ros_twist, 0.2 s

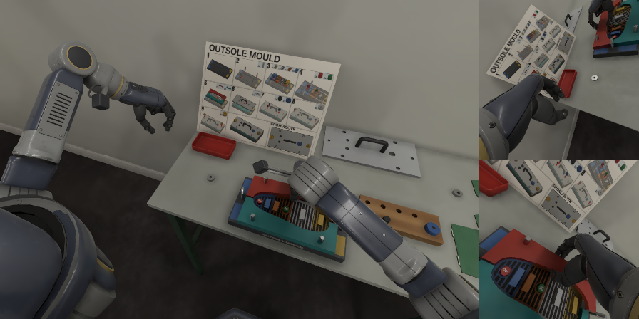R 486 5 53, -1 0 -100, 100 1 -1, 30, tips 15 24 124, 23 69 125, 6 69 126, -10 43 56, -22 42 51. L 485 401 164, 0 0 -100, -71 71 0, 24, tips 15 -27 125, 23 -66 125, 7 -66 125, -10 -40 66, -21 -39 59. Base. Camera 105 28 608, 60 22 -77, 34 -94 0

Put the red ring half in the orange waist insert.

right_twist: {linear: {x: 0.004, y: -0.014, z: -0.013}, angular: {x: 0.00, y: 0.00, z: 0.00}}
right_gripper: {position: 0.015}
right_thumb: {thumb_x: 0.000, thumb_y: 0.000, thumb_z: 0.000}
right_index: {index_x: 0.000, index_y: 0.000, index_z: 0.000}
right_middle: {middle_x: 0.000, middle_y: 0.000, middle_z: 0.000}
right_ring: {ring_x: 0.000, ring_y: 0.000, ring_z: 0.000}
right_little: {little_x: 0.000, little_y: 0.000, little_z: 0.000}
left_twist: {linear: {x: 0.000, y: 0.000, z: 0.000}, angular: {x: 0.00, y: 0.00, z: 0.00}}
left_gripper: {position: 0.024}
left_thumb: {thumb_x: 0.000, thumb_y: 0.000, thumb_z: 0.000}
left_index: {index_x: 0.000, index_y: 0.000, index_z: 0.000}
left_middle: {middle_x: 0.000, middle_y: 0.000, middle_z: 0.000}
left_ring: {ring_x: 0.000, ring_y: 0.000, ring_z: 0.000}
left_little: {little_x: 0.000, little_y: 0.000, little_z: 0.000}
cmd_vel: {linear: {x: 0.000, y: 0.000}, angular: {z: 0.00}}
